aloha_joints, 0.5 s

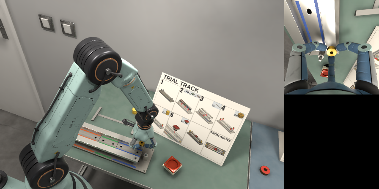R joints 34 26 125 8 25 -6, 323 -219 56, 0 1 -100, 82 -57 -1, 29, tips 0 -22 132, 19 11 132, -20 11 132. Torso joints 312. Base. Camera -270 -376 1011, 67 20 -71, 34 -94 6
[0.589, 0.457, 2.180, 0.132, 0.444, -0.101, 0.20, 0.000, -0.022, 0.132, 0.019, 0.011, 0.132, -0.020, 0.011, 0.132, 0.312, 0.000, 0.000, 0.000]

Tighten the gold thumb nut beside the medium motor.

[0.584, 0.457, 2.180, 0.123, 0.445, -0.495, 0.20, 0.000, -0.022, 0.132, 0.019, 0.011, 0.132, -0.020, 0.011, 0.132, 0.312, 0.000, 0.000, 0.000]
